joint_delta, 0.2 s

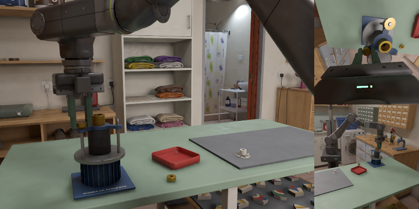R joints -59 53 38 0 88 -153, 464 544 176, 0 0 -100, 52 -85 0, 25. Torso joints 430. Camera -165 350 318, 99 1 -16, 1 -100 -1

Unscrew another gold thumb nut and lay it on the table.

R500500500500501500514
